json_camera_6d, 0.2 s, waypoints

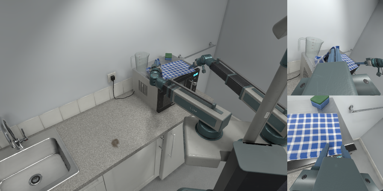R 429 -249 1718, -22 14 97, 95 -19 24, 39. L 99 -251 1445, 12 -62 78, 90 -26 -34, 2. Camera 2107, 0 -78 -62
{"right": {"position": [0.429, -0.249, 1.718], "rotation": [-0.218, -0.972, 0.093, 0.951, -0.190, 0.242], "gripper": 0.039}, "left": {"position": [0.099, -0.251, 1.445], "rotation": [-0.412, -0.744, -0.526, 0.903, -0.256, -0.345], "gripper": 0.002}}

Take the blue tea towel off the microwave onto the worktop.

{"right": {"position": [0.430, -0.248, 1.720], "rotation": [-0.178, -0.977, 0.116, 0.967, -0.152, 0.203], "gripper": 0.036}, "left": {"position": [0.099, -0.250, 1.445], "rotation": [-0.403, -0.749, -0.526, 0.907, -0.250, -0.339], "gripper": 0.005}}
